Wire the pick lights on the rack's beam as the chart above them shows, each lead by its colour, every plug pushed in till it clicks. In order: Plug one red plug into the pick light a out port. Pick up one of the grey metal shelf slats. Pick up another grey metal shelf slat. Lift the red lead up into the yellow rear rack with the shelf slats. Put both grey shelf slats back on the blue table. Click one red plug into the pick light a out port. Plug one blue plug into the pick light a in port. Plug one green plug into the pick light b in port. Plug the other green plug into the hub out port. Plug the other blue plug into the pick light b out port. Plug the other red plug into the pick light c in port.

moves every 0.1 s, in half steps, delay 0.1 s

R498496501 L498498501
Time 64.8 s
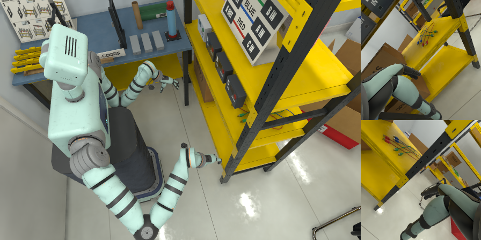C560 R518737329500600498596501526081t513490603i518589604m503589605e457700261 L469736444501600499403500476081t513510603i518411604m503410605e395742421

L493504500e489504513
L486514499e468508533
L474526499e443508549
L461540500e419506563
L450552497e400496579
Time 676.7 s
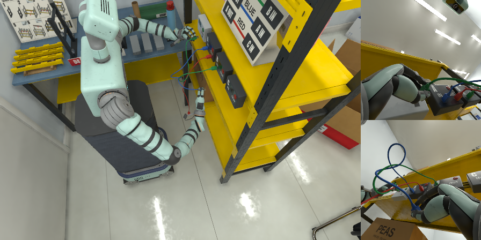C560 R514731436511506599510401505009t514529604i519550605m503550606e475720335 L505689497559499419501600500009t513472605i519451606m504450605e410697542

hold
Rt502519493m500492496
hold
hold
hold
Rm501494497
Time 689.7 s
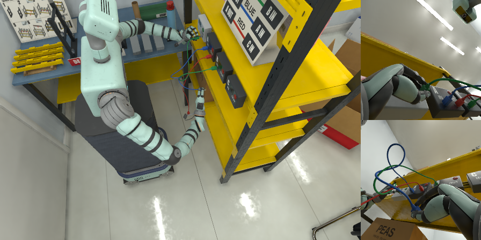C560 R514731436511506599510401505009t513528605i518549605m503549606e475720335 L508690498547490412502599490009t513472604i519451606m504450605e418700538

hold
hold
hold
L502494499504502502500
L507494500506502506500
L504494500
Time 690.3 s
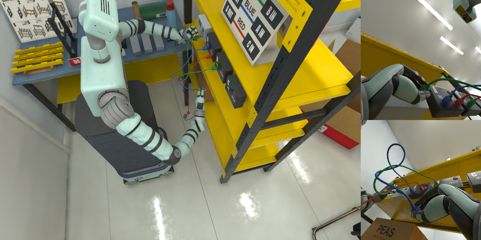C560 R514731436511506599510401505009t513528605i518549605m503549606e475720335 L509689498546493412500600492009t513472604i519451606m504450605e419700539

hold
hold
hold
L497496499502500499500
hold
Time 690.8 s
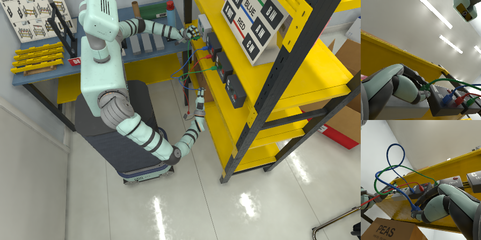C560 R514731436511506599510401505009t513528605i518549605m503549606e475720335 L509689499546494412499600493009t513472604i519451606m504450605e419699539

hold
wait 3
L502498496
L505498497502500499500
L506498499
L507496500
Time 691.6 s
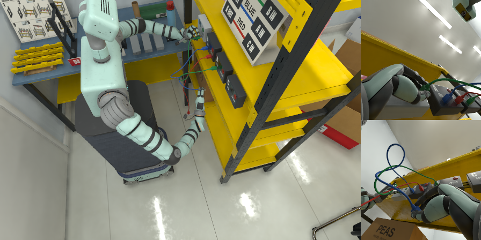C560 R514731436511506599510401505009t513528605i518549605m503549606e475720335 L510689498546495412500600494009t513472604i519451606m504450605e420699539

L504496500
hold
hold
hold
R499498498
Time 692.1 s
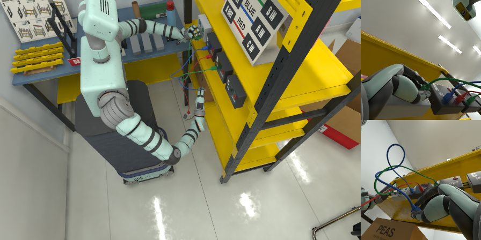C560 R514731436511506599510401505009t513528605i518549605m503549606e475720335 L511689499546495412500600494009t513472604i519451606m504450605e421699538

L502496499
L504496500
L504498500
L503498498
L502498499
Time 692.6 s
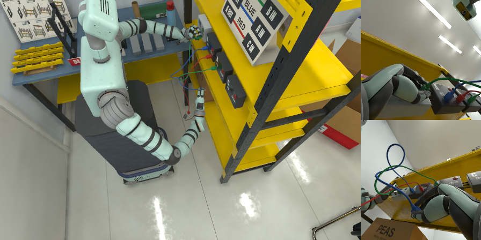C560 R514731436511506599510401505009t513528605i518549605m503549606e475720335 L512689499546495411500600494009t514472604i519451606m504450605e422699538

L502498499
hold
hold
hold
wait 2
L503498498t502476490i498516493m500508496
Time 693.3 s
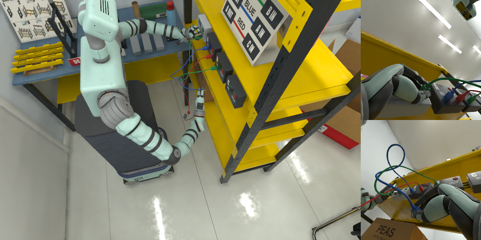C560 R514731436511506599510401505009t513528605i518549605m503549606e475720335 L512689499546495412500600494009t514472604i519451606m504450605e422699538

L504498500t504468483i497522489m500512494
L504498500t504466482i497523488
L507498500501500502500
L509498499
L510500501
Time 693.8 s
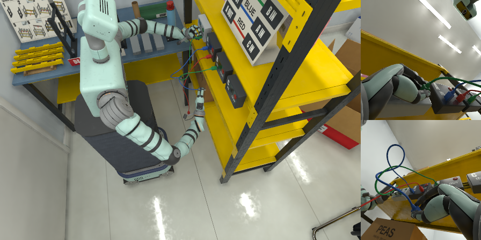C560 R513731436511506599510401505009t513528605i518549605m503549606e475720335 L512689499546495411500600494008t514471604i518451606m502450605e423699538

L511500503
L513500502
L513500502
L513500502t501467482
Lt502467482
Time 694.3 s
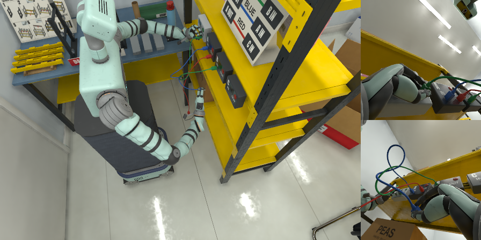C560 R513731436511506599510401505009t513528605i518549605m503549606e475720335 L513689499546495411500600494008t516471604i517451606m502450605e424699537

Rt503520492i499490496m500493496
hold
hold
hold
hold
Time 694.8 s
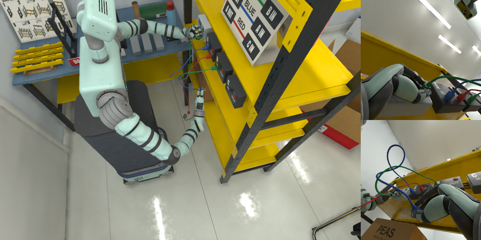C560 R513731436511506599510401505008t514528605i518550605m503549605e475720335 L513689499546495411500600494008t516471604i517451606m502450605e424699537

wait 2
L508500502
L505500501
L503500501
Rt501519492i499488495 L502500499t501474488i499518492m501509496
L502500499t500491497i500506498m501503499
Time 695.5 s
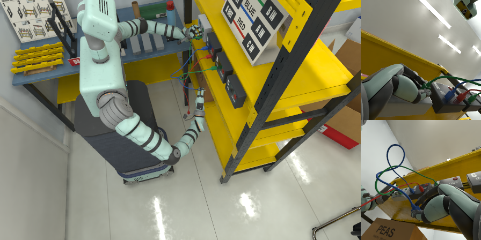C560 R514731436511506599510401505008t514528605i518550605m503549605e475720335 L513689499546495411500600494008t516471604i517451606m502450605e423699537

Lt500501500i501500500m500499500
Lt500501500i500499500
Lt500502500i500499500m500499500
Lt500502500i500498500m500499500
Lt499505499i500494499m500495499
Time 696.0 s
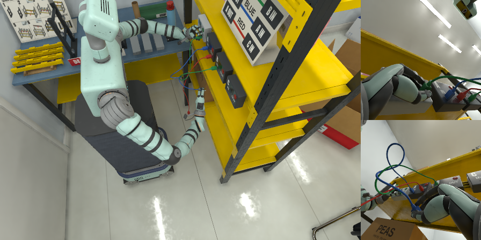C560 R514731436511506599510401505008t513528604i518549605m503549605e475720335 L514690499546495411499600494013t516473604i517448606m502448605e423699538

Lt498505500m500494499
Li500497499
Lt498501500m501498500
Lm501501500
L496496498502498499500
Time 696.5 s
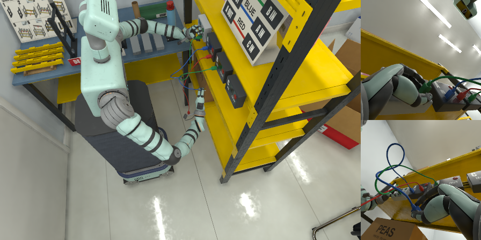C560 R514731436511506599510401505008t513528604i518549605m503549605e475720335 L513690499546495411499600494023t514478604i518443605m503442605e423699538

L494496497503494498500t499500500
L494496497506490499500m500500501
L494496497507488500500m500500501
L494496497504490500500
L494494497503492498500
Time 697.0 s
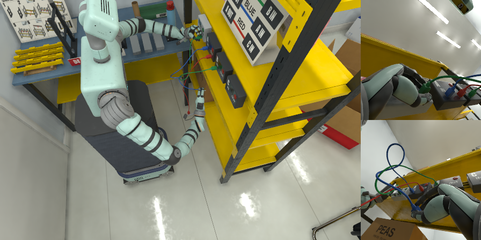C560 R514731436511506599510401505008t513528604i518549605m503549605e475720335 L512689499553499415500600498022t513478604i518443605m503443605e420698539

hold
hold
Rt500520493m501494498 L499498498
hold
hold
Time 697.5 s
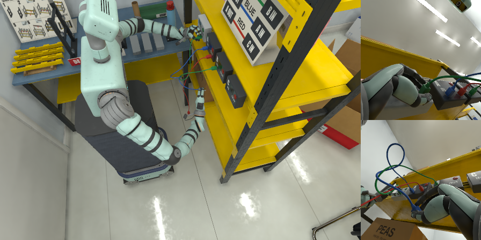C560 R514731436511506599510401505009t513528605i518549605m503550605e475720335 L512689499555499417500600500022t513478604i518443605m503443605e418698540

L496496498
L495494496t500499501i500501501m500503500
L497496495t500496501i500503501m500505500
Lt500496500i500505500m500506500
Lt500494500i500507500m500506500
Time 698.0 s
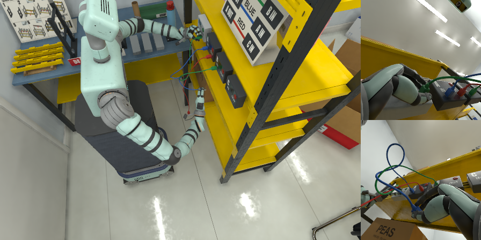C560 R514731436511506599510401505009t512528605i518549605m503550606e475720335 L512689499555499417500600500018t513476605i518445606m503447606e418698540

Lt500494500i500507500m500506500
Rt503520493i499489496m500492497 Lt500497500i500506500m500501500
Lt500492497i500505498m500504498
Lt502478491i499513494m500508496
Lt504467482i499521489m501513493
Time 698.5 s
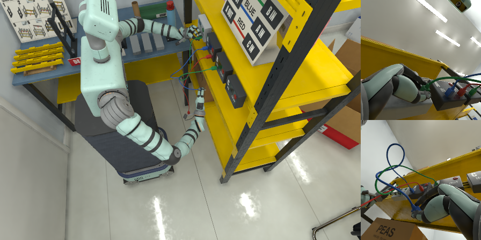C560 R514731436511506599510401505009t513528605i518549605m503550606e475720335 L512689499555499417501600500010t513473605i518450606m503450606e418698540

Lt505465480i499523488m501514493
L497496499i499523488
Lm500514493
hold
hold
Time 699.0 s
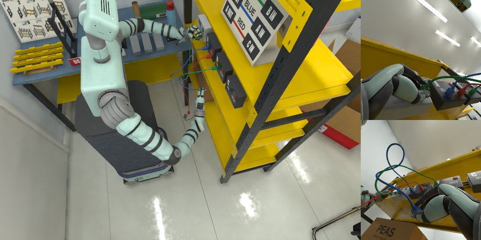C560 R514731436511506599510401505009t513528605i518550605m503550606e475720335 L512689499555499417500600500008t513471604i518451605m503450605e418698540

hold
L498496501
L501496502
L501496502
L502496503
L504498502
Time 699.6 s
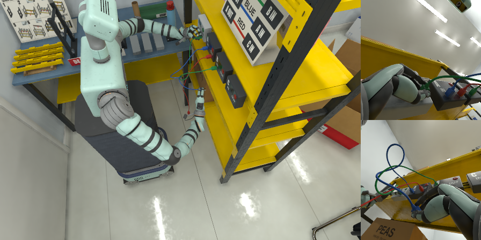C560 R514731436511506599510401505009t513528605i518550605m503550606e475720335 L512689499555499417501600500008t514471604i518451605m502451605e418698540

L505498501
hold
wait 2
Lt502466481i498524487
L504500502
L505502504
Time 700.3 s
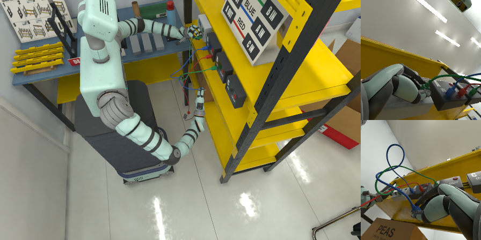C560 R513731436511506599510401505009t513528605i518550605m503550606e475720335 L512689499555499416501600500007t515471604i518451605m502451605e419698539

L507502505
L509502504501498502500
L510502506
L510502506t501466481
L508502502
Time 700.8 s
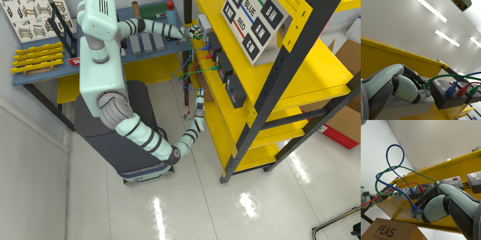C560 R514731435511506599510401505009t513528605i518550605m503550606e475720335 L513689499555500416501600500008t515471604i517451605m502451605e420698539

hold
hold
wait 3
L504500502t500468483i499523488
Rm501492496 L500498500t499470484i499522489
L497498499t499471486i499521490m502512494
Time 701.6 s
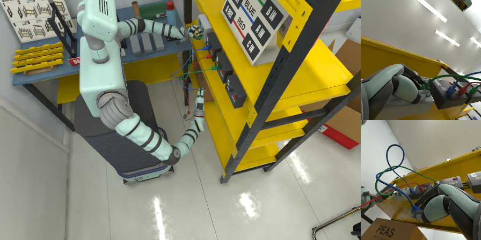C560 R513731435511506599510401505009t513528605i518550605m503550606e475720335 L513689499555500417501600500008t514471604i517451605m502451605e420698539

L495496499t499472486i499520490
L491496496t500473487i499519491
L490498494m501511495
L491496496t501473488i499518492
hold
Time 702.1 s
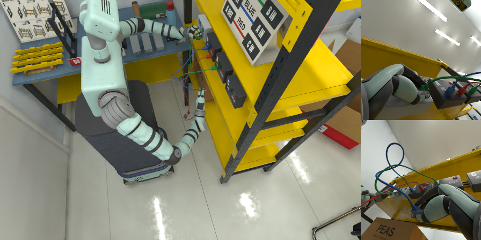C560 R514731436511506599510401505009t513528605i518549605m503550606e475720335 L513690499556500417500600500008t511471604i517451605m504450606e418698540

hold
L496496498
L499496498t501479492i498512495m499508497
Lt500493498i499504499m500503499
Lt500501500i500499500m500499500
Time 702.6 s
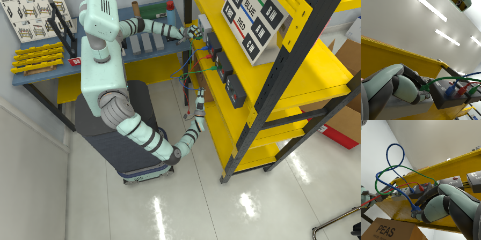C560 R514731436511506599510401505009t513528605i518549605m503550606e475720335 L513689499556500417500600500009t511472604i518452605m504450606e418698540

Lt500501500i501499500m501499500
Lt500501500i501498500m500498500
Lt500502500i500498500m500498500
Lt500505499i500495499m500495499
Lt501509499i500490499m500490499
Lt501508500i500490500m499491500
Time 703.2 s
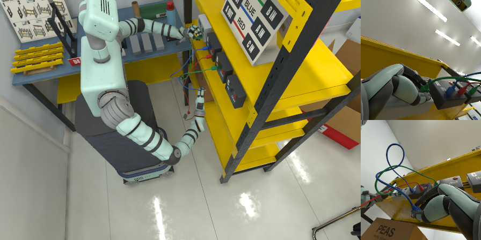C560 R514731436511506599510401505009t513528605i518549605m503550606e475720335 L513689499556500417500600500016t511476605i519448605m505447606e418698540

Lm499494500
Li499497501
Li499499500
L497496499t501500500
L491496505
L485496514
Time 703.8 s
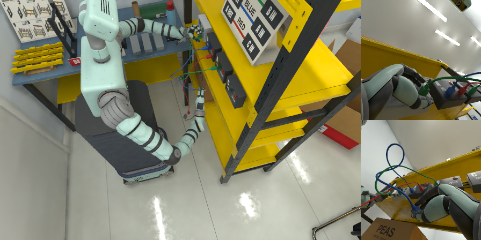C560 R514731436511506599510401505009t513528605i518549605m503550606e475720335 L513689499556500417500600500034t512484604i518438605m504438605e418698540

L478496522e489486509
L474496527
L476496523
L482498517
L491498508
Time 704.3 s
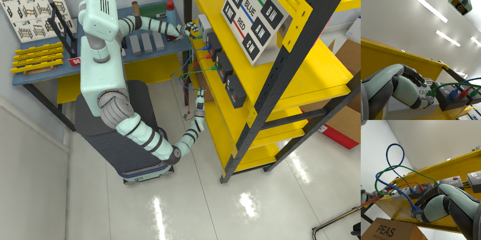C560 R514731436511506599510401505009t513528605i518549605m503550606e475720335 L507689505556500417500600500034t513484604i518438605m504438605e413695542

hold
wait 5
L498496497
hold
hold
R500494493502502499500 L496500498499498498500
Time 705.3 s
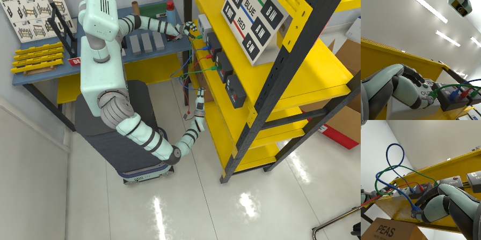C560 R514731436511506599510401505009t513528605i518549605m503550606e475720335 L506689506556500417500600500034t513484604i518438605m504438605e413695543

R501492486502506499500 L494504497497496495500
R502490480501512497500 L492510493496494493500
R504486475501516497500 L491514492494490490500
R506480471503518498500 L491520492495488487500
R505476469503520498500 L492522491494488485500
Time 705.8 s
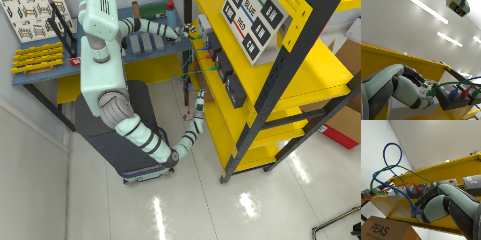C560 R515729432520505598509400504009t513528605i518549605m503550606e472721331 L505692506560494420506600497034t513484604i518438605m504438605e411699541

R503476470503522498500 L493522488492488486500
R503474473503520498500 L493520488492488486500
R504472472502514496500 L493520488492486486500
R507472473503506494500 L495520487492486486500
R507472473 L497520488492488486500
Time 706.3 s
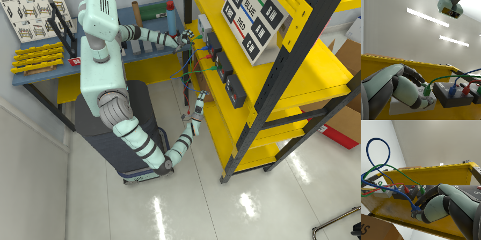C560 R517723423537503593507400500009t513528605i518549605m503550606e465722324 L503698504567480429520598491034t513484604i518438605m504438605e410709535

R507470473501498495500 L497522488493488488500
R507468473500498493500 L496522486495486487500
R506464475500496493500 L498520485495484487500
R506464478501496495500 L501516486497484490500
R505466481501498495500t503520492 L501516486499482494500
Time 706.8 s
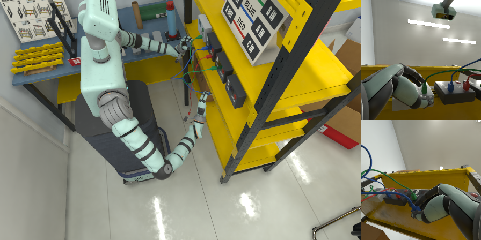C560 R520714416536500593501400500009t513528605i518549605m503549606e466717318 L503705501573466440534593488034t513484604i518438605m504438605e411719527

R504464486500498493500 L501516486500480496500
R504460491499496494500 L503516485500480496500
R501458495501492497500 L504516484500480496500
R501458497502488499500 L504516484500480496500
R504456500500484500500 L506514483500480496500
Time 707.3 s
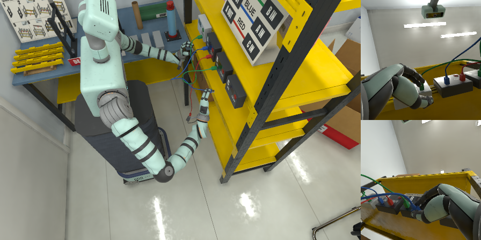C560 R521704413532498595497400499008t514528605i518550605m503549606e469711314 L504710498581462455540591495034t513484604i518438605m504438605e410726520

R507454500499484498500 L508514482500480496500
R508458502499484498500 L510514481500480496500
R508464502500484500500 L510514481499480494500
R508472507500482500500 L510514481499480494500
R507478512498478501500 L511514480500482496500
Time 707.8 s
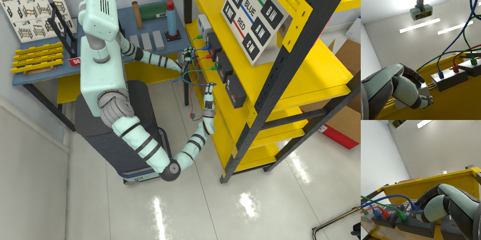C560 R523694414517499598497400499008t514528605i518550605m503549606e476702313 L506715493586457472545589502034t513484604i518438605m504438605e412731510

R507484517497480502500 L511512482501482497500
R506488518497482502500 L510510485501484497500
R502490515498486501500 L506508487501488497500
R500494512500492500500 L505502493499492498500
R500496507500496500500 L502498496
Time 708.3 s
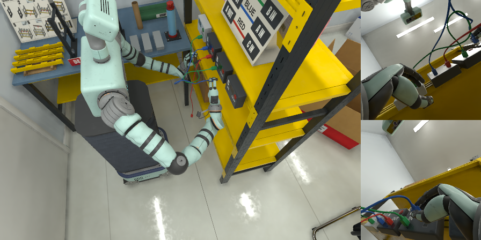C560 R525690418499501600498400501008t514528605i518550605m503549606e483697319 L509719489588454485548587510034t513484604i518438605m504438605e415735502

L499498498
hold
hold
hold
Rt501520492
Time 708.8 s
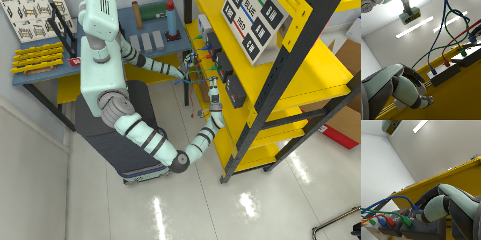C560 R525690419497501600498400501008t514528605i518550605m503549605e484697320 L509719488588454487548587510034t513484604i518438605m504438605e416735501

L497498502
L498498504
hold
hold
hold
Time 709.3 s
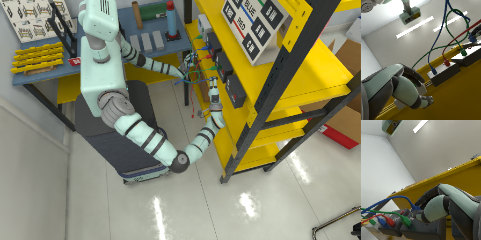C560 R525690419498501600498400501008t514528605i518550605m503549605e484697320 L509719489588454487547587510034t513484604i518438605m504438605e416735501

hold
hold
hold
hold
hold
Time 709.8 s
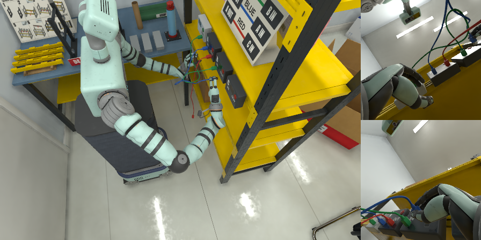C560 R525690419498501600498400501008t514528605i518550605m503549605e484697320 L509719489588454487547587510034t513484604i518438605m504438605e416735501

hold
Rt500520492
hold
hold
hold
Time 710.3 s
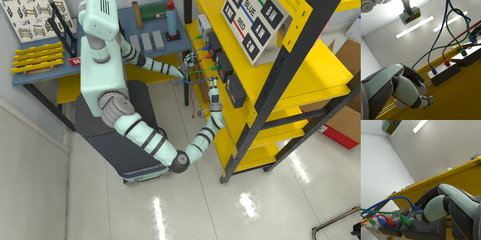C560 R525690419498501600498400501008t513528605i518550605m503550606e484697320 L509719489588454487547587510034t513484604i518438605m504438605e416735501

hold
hold
hold
hold
hold
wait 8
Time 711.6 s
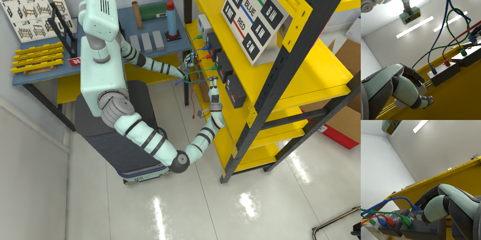C560 R525690419498501600498400501009t512529605i518550605m503550606e484697320 L509719489588454487547587510034t513484604i518438605m504438605e416735501

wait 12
Rt503519492i499488495
hold
hold
hold
hold
hold
hold
hold
hold
hold
hold
hold
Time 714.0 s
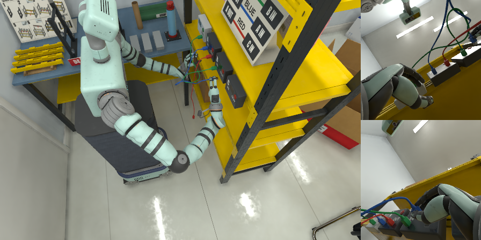C560 R525690419498501600498400501009t513528604i518549605m503550606e484697320 L509719489588454487547587510034t513484604i518438605m504438605e416735501

hold
hold
hold
hold
hold
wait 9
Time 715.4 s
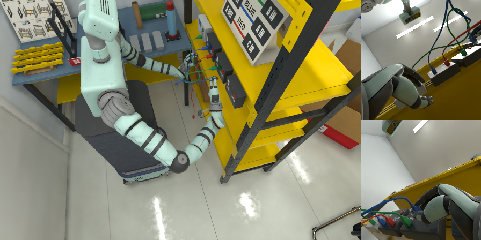C560 R525690419498501600498400501009t513528604i518549605m503550606e484697320 L509719489588454487547587510034t513484604i518438605m504438605e416735501

hold
hold
hold
hold
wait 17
R510498501507488500500
